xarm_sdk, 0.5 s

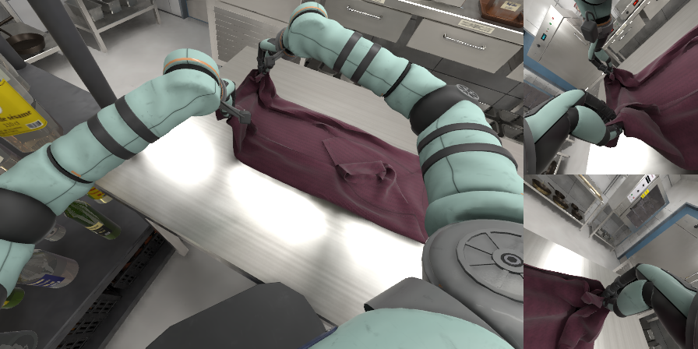R 683 -296 112, 18 2 -98, 98 8 18, 0, tips 10 40 102, 18 46 105, 3 47 105. L 557 -148 109, 15 -10 -98, -82 54 -18, 1, tips 14 -34 103, 18 -49 105, 3 -48 104. Base. Head -24 46. Camera 174 -35 460, 47 -28 -84, -40 -91 9
right.set_servo_cartesian([683.1, -295.9, 111.6, 169.4, -0.3, 95.0])
right.set_gripper_position(0)
right.move_thumb(10.4, 39.8, 101.9)
right.move_index(17.5, 45.6, 105.2)
right.move_middle(2.8, 46.5, 104.8)
left.set_servo_cartesian([556.6, -147.7, 109.3, -169.4, 0.1, -123.1])
left.set_gripper_position(14)
left.move_thumb(14.0, -34.4, 102.7)
left.move_index(17.6, -48.9, 105.1)
left.move_middle(3.3, -47.9, 104.3)
base.move(0.0, 0.0, 0.0)
head.move(-24.1, 46.0)

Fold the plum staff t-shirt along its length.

right.set_servo_cartesian([655.8, -324.3, 159.1, 166.5, -0.5, 91.9])
right.move_thumb(14.3, 51.2, 96.7)
right.move_index(16.4, 32.6, 99.7)
right.move_middle(3.8, 40.3, 101.7)
left.set_servo_cartesian([524.1, -174.0, 156.2, -165.9, 0.0, -121.8])
left.set_gripper_position(0)
left.move_thumb(14.3, -48.1, 96.8)
left.move_index(17.0, -37.7, 100.7)
left.move_middle(3.7, -43.9, 102.3)
base.move(0.1, 0.1, 0.0)
head.move(-23.9, 46.0)
